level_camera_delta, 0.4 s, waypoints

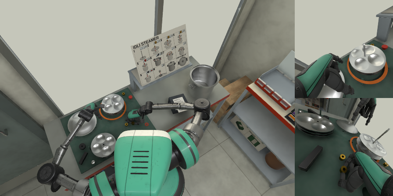R -107 1247 577, -5 98 -20, -97 0 23, 8, tips 18 29 106, 18 61 108, 6 43 74, -10 40 66, -21 39 60. L -334 1127 609, 23 97 12, 43 1 -90, 61, tips 15 5 125, 15 -98 125, 7 -43 74, -10 -40 66, -21 -39 59. Base. Camera 1252, 0 84 54, 100 0 0

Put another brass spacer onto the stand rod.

R500489500500501500492t500506498i501495497m500500496r500500496l501501496 L500500500500500500499t500500500m500500500r500500500l500500500
